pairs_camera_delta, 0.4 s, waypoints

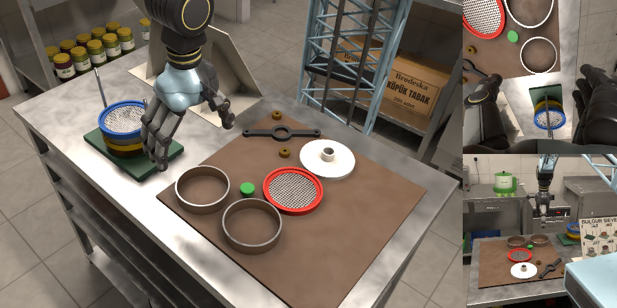R -80 -36 817, 0 71 70, -82 40 -41, 150, tips 0 -88 176, 30 85 178, 0 85 178, -30 85 178. Base. Camera 718, -1 -72 -69

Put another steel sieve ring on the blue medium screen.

position x=+14 y=+81 z=+59 rotation rx=-0.5 ry=-1.1 rz=-1.0 grip=+1 thumb thumb_x=+0 thumb_y=+0 thumb_z=+0 index index_x=+0 index_y=+0 index_z=+0 middle middle_x=+0 middle_y=+1 middle_z=+0 ring ring_x=+0 ring_y=+0 ring_z=+0
